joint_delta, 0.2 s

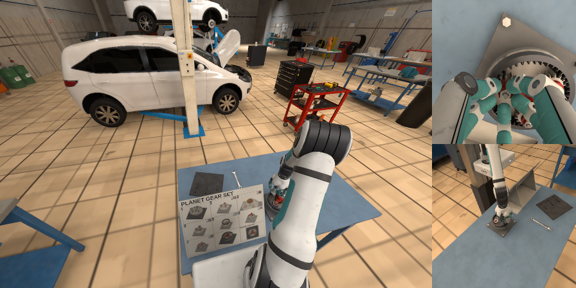R joints 39 34 112 0 34 167, 439 -311 95, 0 0 -100, -90 44 1, 20, tips 0 -19 146, 17 -6 147, 10 13 145, -11 15 147, -17 -6 147. Torso joints 805. Base. Camera 26 165 883, 76 -18 -63, -23 -97 0

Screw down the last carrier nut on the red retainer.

R500491503502505500503t500500500i501500500m501504501r500500500l499500500 B500500500
